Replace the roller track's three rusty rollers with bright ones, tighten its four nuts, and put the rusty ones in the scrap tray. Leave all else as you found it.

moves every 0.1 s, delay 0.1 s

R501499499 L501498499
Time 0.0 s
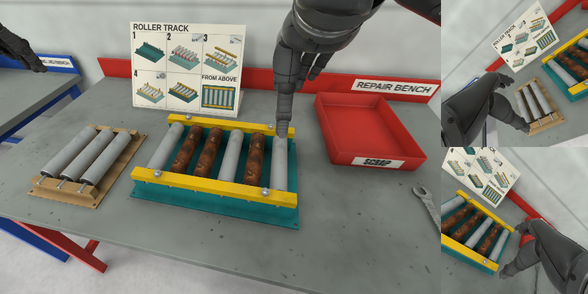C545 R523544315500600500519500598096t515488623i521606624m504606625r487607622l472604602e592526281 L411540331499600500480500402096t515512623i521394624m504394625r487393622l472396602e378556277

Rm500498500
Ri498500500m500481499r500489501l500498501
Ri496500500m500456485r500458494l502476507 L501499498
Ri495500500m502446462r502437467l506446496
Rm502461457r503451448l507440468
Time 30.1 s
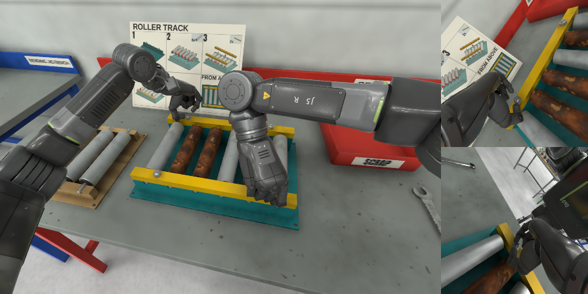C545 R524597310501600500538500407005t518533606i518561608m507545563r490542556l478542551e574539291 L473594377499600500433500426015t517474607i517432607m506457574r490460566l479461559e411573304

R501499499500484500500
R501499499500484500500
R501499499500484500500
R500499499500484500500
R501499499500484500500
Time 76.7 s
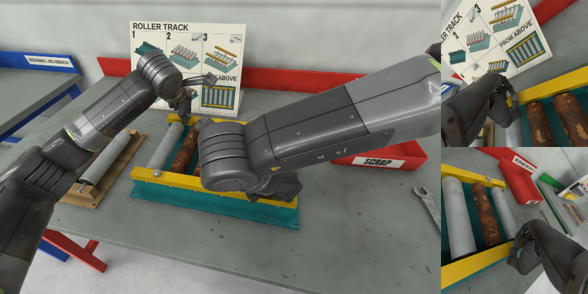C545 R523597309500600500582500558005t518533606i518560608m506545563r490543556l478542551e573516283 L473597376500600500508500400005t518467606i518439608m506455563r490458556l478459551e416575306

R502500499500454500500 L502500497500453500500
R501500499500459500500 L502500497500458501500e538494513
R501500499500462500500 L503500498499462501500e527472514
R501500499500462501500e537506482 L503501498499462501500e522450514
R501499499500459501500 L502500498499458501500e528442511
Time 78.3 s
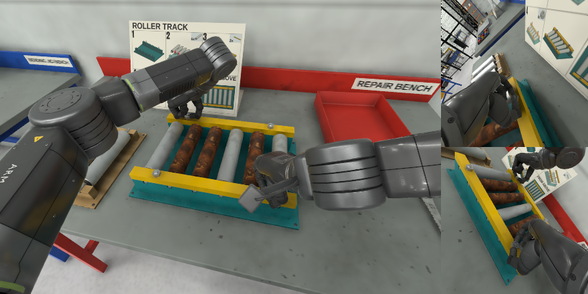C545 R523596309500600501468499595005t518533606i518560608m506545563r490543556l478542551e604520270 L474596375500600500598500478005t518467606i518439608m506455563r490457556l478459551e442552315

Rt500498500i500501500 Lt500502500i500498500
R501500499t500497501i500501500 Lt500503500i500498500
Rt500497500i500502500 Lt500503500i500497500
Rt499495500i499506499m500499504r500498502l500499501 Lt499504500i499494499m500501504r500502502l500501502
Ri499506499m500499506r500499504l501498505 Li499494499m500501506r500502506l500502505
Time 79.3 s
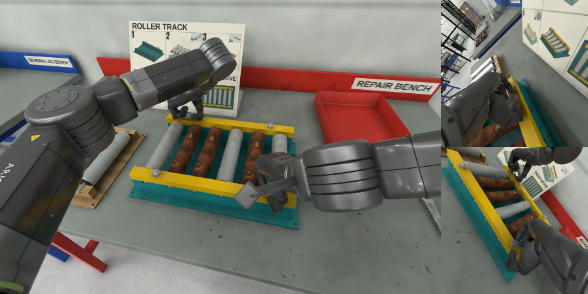C545 R523597309499600500478500598015t517526606i517568608m506544573r490540564l478540558e603520270 L474596375500600499595500470015t517474607i517432608m506456573r490459562l479461557e440551315

R498499497500548500500r500500501l501500501e455491523 L497500499500548500500r500500502l500500501e454496491
R498499499500548499500r500500501 L498499500500549500500r500500502
R499498499500549499500 L499498500500548500500
R500499498500549500500 L501499500500548500500r500501501e460501485
R500499498500548500500 L501498500500548499500r500501501
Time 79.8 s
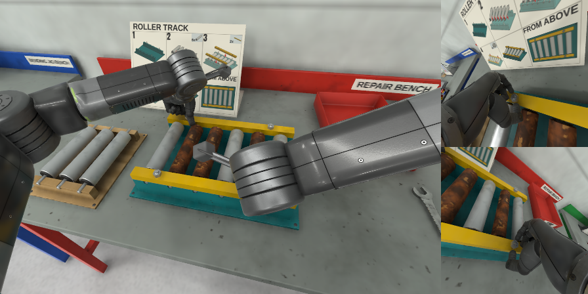C545 R523597309500600500559500581015t517526606i517568608m506543574r490540566l479539559e583517281 L473597375498600500540500408014t517474607i517432608m506456574r490459565l479461559e419550311

R500499499500548500500e467505511 L500498500500548499500
R500499499499548499500 L500498501500547499500
R500499499499547500500 L501497501500547499500
R500500498500546500500e482508506 L501499501500546500500
R500499500500544500500 L501499501500544500500
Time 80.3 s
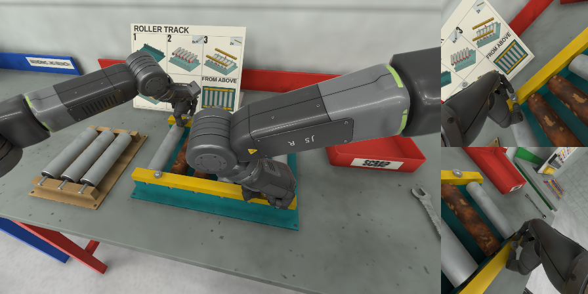C545 R523598309500600500600500507015t517526606i517568608m506543574r490540566l479539559e568522287 L473598377498600500455499410014t517473607i517432608m506456574r490460566l479461559e405552304

R499499500500543500500e495517507 L501499500499543499500e503507501
R499499499500544500500 L502498500499544499500
R500500499500545500500e500511504 L502498500500546500500
R500499500500546500500 L503499499500547500500
R500499500500545500500 L502499499500546500500
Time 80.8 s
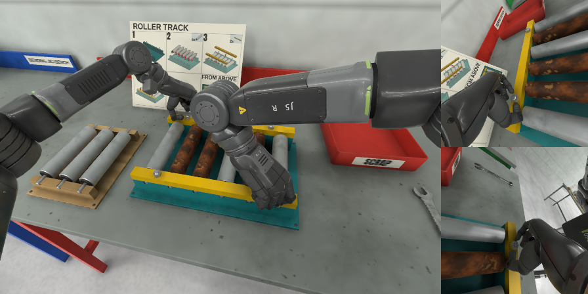C545 R523597309501600500573500432015t517526606i517568608m506543574r490540566l479539559e565526289 L473597377499600500405499470014t517473607i517432608m506456574r490460566l479461559e409555306

R501498500500542501500 L502498499500543500500
R501499500500530501500 L502498498500530500500
R501499499 L502499498500514500500
hold
Rt500501500i500499500 Lt500499500i500501500
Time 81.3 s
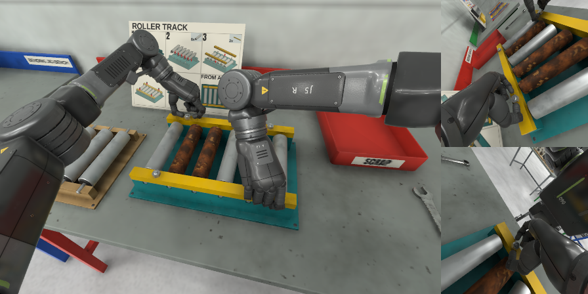C545 R522596309500600499531499405015t517526606i517568608m506543574r490540566l479539559e570529289 L474597377500600500402500521014t517473607i517432608m506456574r490460566l479461559e428555313

R500499499501500500500t500505500i500495500 Lt501495500i501505500
hold
R502499499500500500500i500495500 Li500505500
Rt500502500i500495500 Li500505500
Ri500495500 L500498498t500501500i501505500
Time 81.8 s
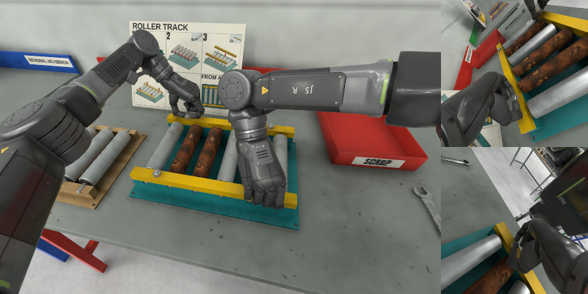C545 R523596309500600500531500405008t517530606i518563608m506543574r490540566l479539559e571529289 L474597378500600500402500521007t518469607i518437608m506456574r490460566l479461559e428555313

Rt500497500i500497500 Lt499502500i500501500
Rt500500499i500498498r500500499 Lt500499498i501502498r500500499
Rt501504498i501496497m500500498r500500497l500500498 Lt500496498i500504497m500500497r500500497l500499498
Rt501506498i501495497m500500497 Lt501495498i501506497l501499497
Rm500500497r500500497l500500497 Lm500500497r500500497
R501499499500487500500t500505498i501493497m500500497r500500497e492497500 L500499499501488500500t500495498i501507497m500500497r500500497l501499498
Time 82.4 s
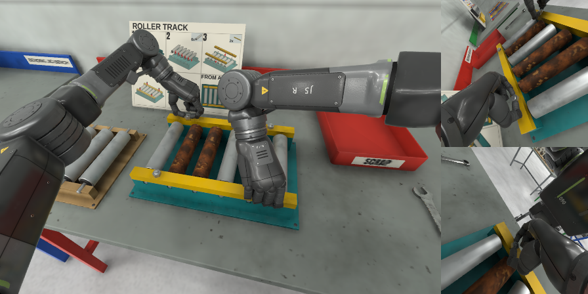C545 R523596309500600500531500405005t518532606i518560607m506543571r490540564l479540557e571529289 L474597377500600500402499521005t518468606i518440608m506456571r490460563l479461557e428555313

R501499498500470500500m500500497r500500497l501500498 L499499499501470500500m500500497r500500497l500500498
R501499498501458500500m500500497r500500497l501501498 L498499498500458500500m500500497r500500497l500500498
R501499498500454500500m500500497r500500497l500501498 L499500498500454500500t500496498m500500497r500500497l500500498
R502499498500453500500 L499500498500453500500m500500497l500499498e464494483
R502499497500455500500m500500497r500501497l500500498 L500500498501454499500
